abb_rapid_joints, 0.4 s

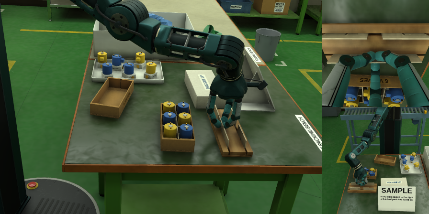R joints 13 56 35 40 -87 94, 650 -63 38, 0 0 -100, -30 -95 0, 1, tips 0 -8 152, 6 4 152, -9 5 153. Torso joints 632. Base. Camera 570 -986 586, -9 87 -49, 99 14 7
MoveAbsJ [13.3,55.6,34.6,39.9,-87.4,93.5], vmax, fine, tool0;
g_MoveTo 0.5;
Set_thumb [0.0,-7.7,151.8];
Set_index [6.4,3.7,152.1];
Set_middle [-9.2,5.3,153.3];
Set_torso [631.6];
Set_base [0.0,0.0,0.0];

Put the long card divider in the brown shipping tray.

MoveAbsJ [13.3,55.5,34.9,39.9,-87.5,93.6], vmax, fine, tool0;
g_MoveTo 0.0;
Set_thumb [0.0,-0.6,148.1];
Set_index [-3.7,-2.5,145.7];
Set_middle [3.7,-2.1,145.9];
Set_torso [672.0];
